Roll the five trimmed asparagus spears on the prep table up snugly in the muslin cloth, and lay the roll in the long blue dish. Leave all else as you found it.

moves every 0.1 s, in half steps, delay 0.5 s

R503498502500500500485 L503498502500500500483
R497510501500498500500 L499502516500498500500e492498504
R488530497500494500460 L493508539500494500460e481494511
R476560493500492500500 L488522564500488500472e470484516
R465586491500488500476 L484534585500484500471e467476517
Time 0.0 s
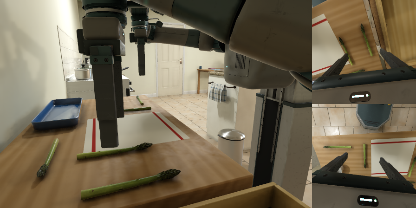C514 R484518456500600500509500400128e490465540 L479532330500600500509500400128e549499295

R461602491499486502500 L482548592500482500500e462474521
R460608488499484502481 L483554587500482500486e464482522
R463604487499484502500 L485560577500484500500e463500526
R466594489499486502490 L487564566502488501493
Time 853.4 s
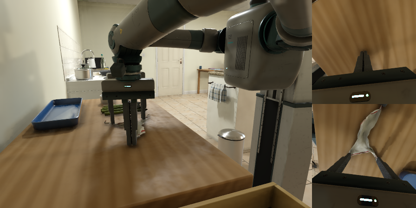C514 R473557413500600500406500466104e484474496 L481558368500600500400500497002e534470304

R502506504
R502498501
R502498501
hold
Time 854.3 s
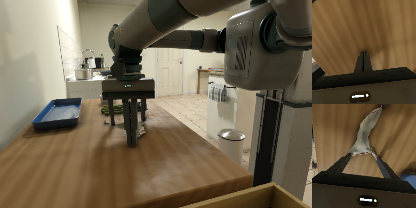C514 R473559413500600500406500466104e484475496 L481558368500600500400500497002e534470304

R502500504
R502502504
hold
hold
R502504501
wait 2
R503502502500502500504
R503500502
R502500504500500500504
R501500503
R501502503500500500504
hold
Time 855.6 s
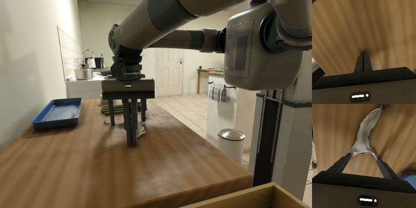C514 R473559413500600500406500466104e484475496 L481558368500600500400500497002e534470304

R503502502500500500505
hold
R503504502500500500504
hold
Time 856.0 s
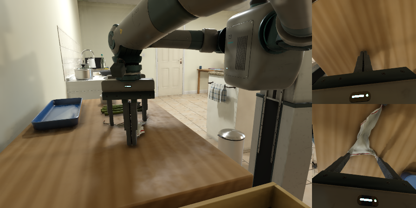C514 R473559413500600500406500466115e484475496 L481558368500600500400500497002e534470304

R501504503500500500504
R501502503
hold
hold
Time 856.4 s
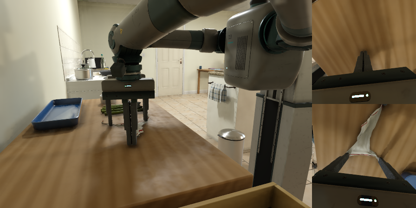C514 R473559413500600500406500466124e484475496 L481558368500600500400500497002e534470304

R502504504
hold
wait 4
L503498499
L505498496500498500500
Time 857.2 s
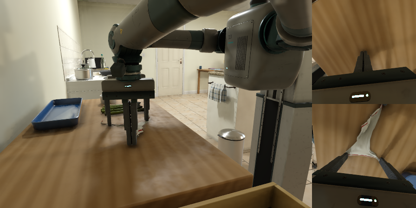C514 R473559413500600500406500466127e484475496 L481558368500600500400500497002e534470304

L507498493500496500500
L507498490500494500500
L508498488
R501502503 L507496490500494500500
L507496490
R501504503 L507496490500494500500
L508496488
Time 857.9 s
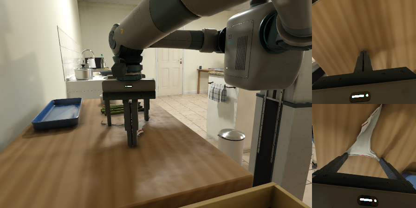C514 R473559413500600500406500466127e484475496 L482558367500600500400500495002e535470304

R502504504 L508498488497496501500
L508498488497496501500
R502504504 L508498488498494499500
L508496488500494500500
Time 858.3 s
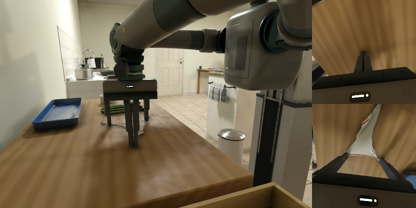C514 R473559413500600500406500466127e484475496 L483558365500600501400500492002e537471302

L508496488500494500500
L508498488
L508498488498496499500
L508500488497494501500
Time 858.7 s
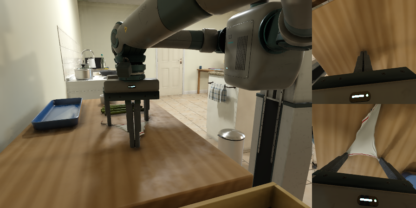C514 R473559413500600500406500466127e484475496 L484557363500600500401500490002e538471301

R501504506500500500500 L508498488
L508498488500494500500
L507498486500494500500
L507498486
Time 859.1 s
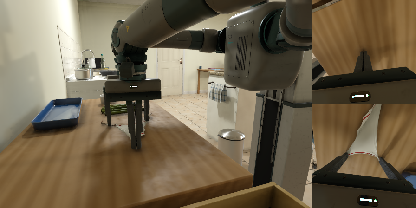C514 R473559413500600500406500466127e484475496 L485557361500600501401500487002e540471299

L507498486498496499500
L509498487498494499500
L508498488
L501498503500500500500
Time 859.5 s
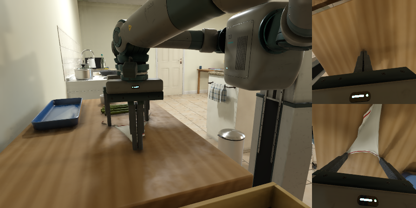C514 R473559413500600500406500466127e484475496 L486557359500600501401500484002e542471298

hold
hold
hold
hold
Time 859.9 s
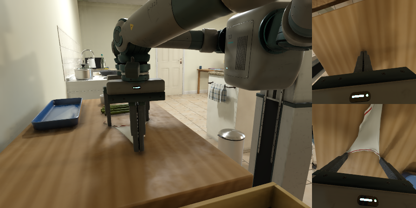C514 R473559413500600499406500466127e484475496 L487557357500600501402500481002e544471297

hold
hold
hold
hold
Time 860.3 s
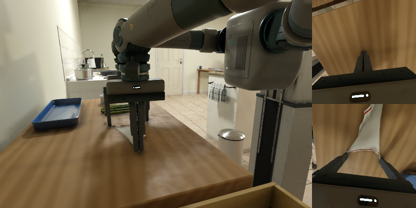C514 R473559413500600499406500466127e484475496 L487557358500600501402500481002e544471297

hold
hold
R501506506
R501508506
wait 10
L503498499
L504498498
L506498494
L504498493
L504498493
L504498493
L506498492
L504498491
L504498491
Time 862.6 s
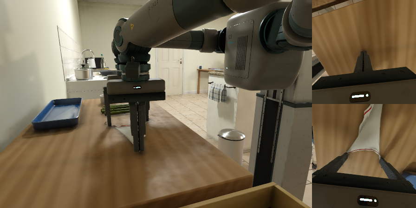C514 R473559413500600499406500466127e484475496 L487557357500600501402500481002e544472296

L505498489
L505498489
L505500489
L505500489
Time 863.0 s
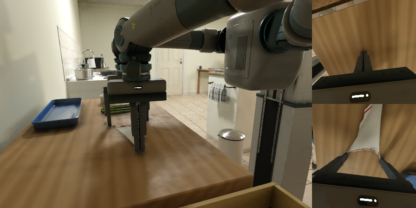C514 R473559413500600499406500466127e484475496 L487557356500600502402500481002e545472296

L505500489
hold
hold
hold
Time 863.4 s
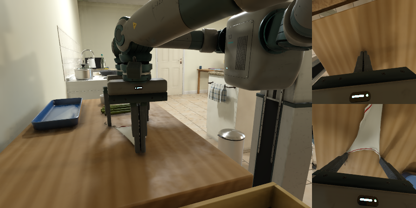C514 R473559413500600499406500466127e484475496 L488557355500600502402500481002e547472295

hold
hold
hold
hold
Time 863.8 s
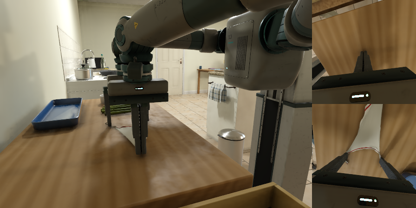C514 R473559413500600499406500466127e484475496 L488557354500600502402500481002e548472294

L502498501
L499498504
L498498506
L499500509
L499500509
L498500511
L498498511
L497498512
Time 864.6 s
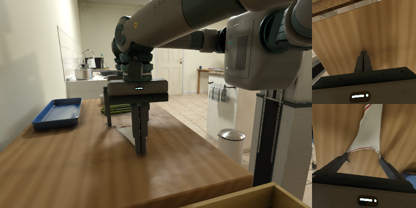C514 R473559413500600499406500466127e484475496 L488557354500600502402500481002e548472294

hold
hold
hold
hold
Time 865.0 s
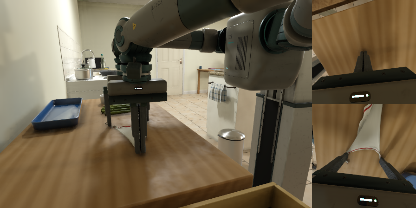C514 R473559413500600499406500466127e484475496 L488557356500600501402500481002e546472295

hold
hold
hold
L498498506
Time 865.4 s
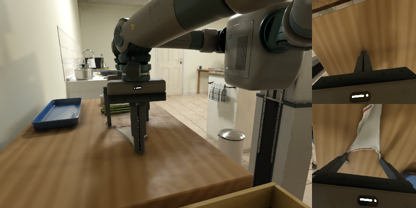C514 R473559413500600499406500466128e484475496 L487557357500600501402500481002e545472296

L499500509
L497502512
L497502512
L496502514
L498502513500500500514
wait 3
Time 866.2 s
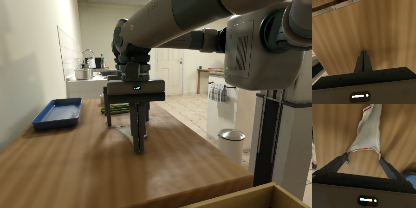C514 R473559413500600499406500466128e484475496 L487557358500600501402500481002e544472297

L501498503
hold
L501496503499500502503
L502484504499498502500
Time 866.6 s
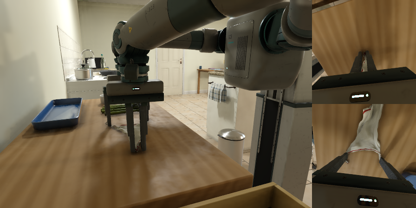C514 R473559413500600499406500466128e484475496 L486558359500600501402500481016e542472298

L502470504497496501505
L503466507e498480503
L503468509497494501500e492482509
L504478515e493484507
L504484519500494500505
L501490527
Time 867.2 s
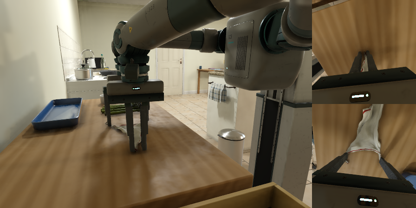C514 R473559413500600499406500466128e484475496 L486558360500600501402500481019e542472298

L498492535500496500503
L497494544500496500500
L498496547
L499498533
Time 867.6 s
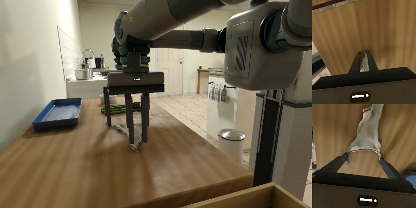C514 R473559413500600499406500466128e484475496 L486552361499600500402499478022e542469299

L501498520500498500500
hold
hold
hold
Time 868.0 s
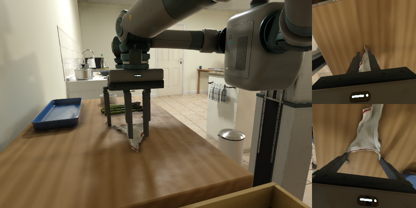C514 R473559413500600499406500466128e484476496 L486551366499600500403499476030e538468301

L497502515500492500500
L496506528500486500503
L494510537500480500500
L494512537500480500496
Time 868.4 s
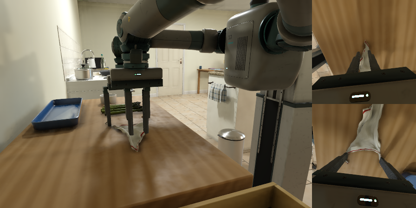C514 R473559413500600499406500466128e484476496 L486551370500600500403499475030e536468303

L494514530500484500500
L498516525
L499516519
L499516516
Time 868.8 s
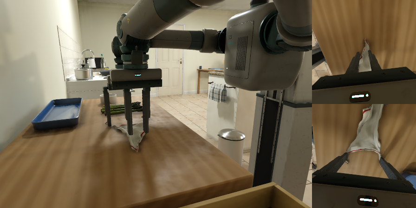C514 R473559413500600500406500466128e484475496 L485552373500600500405500470033e534468304

hold
hold
hold
hold
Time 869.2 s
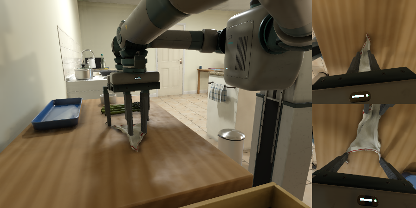C514 R473559413500600499406500466128e484475496 L484555377500600500408500462029e530469308

hold
L502502501
L499504502
L499506502
L499506502
L502506501
L502506501
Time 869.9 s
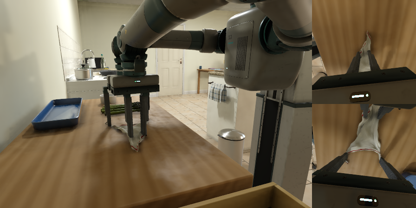C514 R473559413500600499406500466128e484475496 L484556379500600500408500462029e528470309

L502506501e497496505
L501508503e494500506
L501506503
L502498501
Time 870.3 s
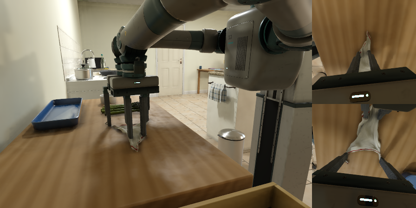C514 R473559413500600499406500466128e484475496 L484557379500600500408500462029e528471309

L502498501
hold
hold
hold
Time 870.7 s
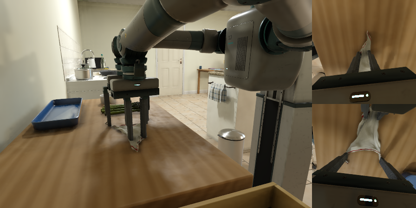C514 R473559413500600499406500466128e484476496 L484559379500600500408500462029e528470309

hold
hold
L501502503
hold
L501504503
L502506501
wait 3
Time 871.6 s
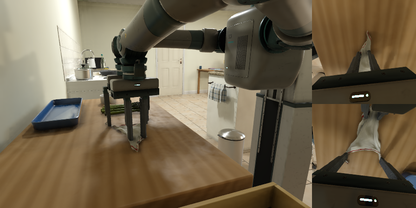C514 R473559413500600500406500466128e484475496 L484559379500600500408500462029e528471309

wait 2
L501506503498500499505
hold
L502506501500500500505
L502506501500500500500
L503504499500500500506
L503506499
L504506498500500500505
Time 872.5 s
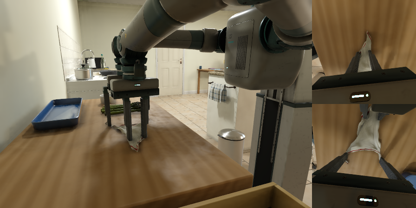C514 R473559413500600500406500466128e484475496 L484559379500600500408500462034e528471309

hold
L504504498498500499505
L502502497
L502504497498500499506
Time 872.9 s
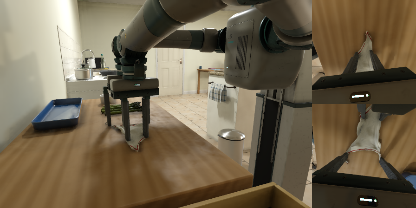C514 R473559413500600499406500466128e484475496 L484559379500600500408500462045e528471309

L502506497
L504506498500500500505
L504506498
L504504498498500499505
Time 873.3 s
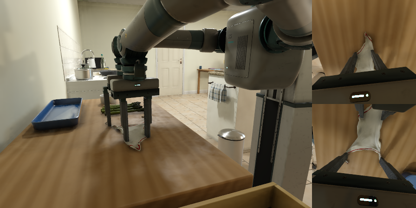C514 R473559413500600499406500466128e484475496 L484559378500600500408500462054e528471309

L502502497
L502504497
L502506497
L503506495
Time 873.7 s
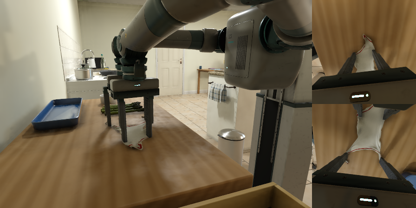C514 R473559413500600499406500466128e484475496 L484559378500600500408500462065e529471309

hold
L504506498
hold
hold
hold
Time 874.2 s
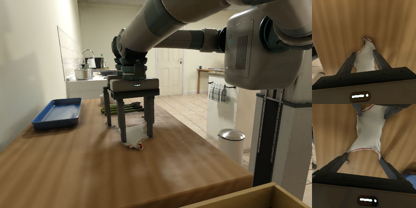C514 R473559413500600499406500466128e484475496 L484559377500600500408500462070e529471308

L503506499500500500505
hold
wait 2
L503508499498500499505
hold
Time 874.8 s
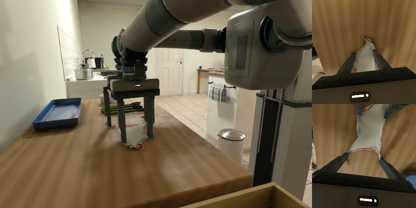C514 R473559413500600499406500466128e484475496 L484559377500600500408500462070e529471308

L503506499498500499506
L504506498
L504506498498500499505
hold
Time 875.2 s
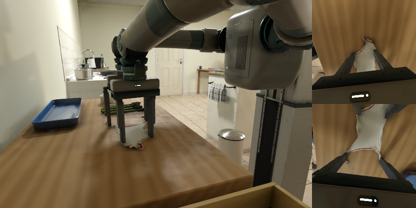C514 R473559413500600499406500466128e484475496 L484559377499600500407500462079e530471308

L504506498498500499506
hold
L502506497498500499505
hold
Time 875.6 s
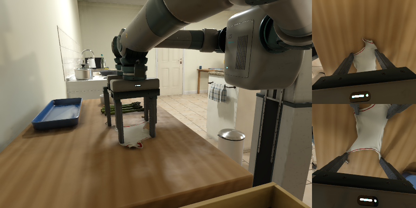C514 R473559413500600499406500466128e484475496 L484559377500600500407500462089e529471308

L502506497498498499505
hold
L504508498500500500506
L504506498
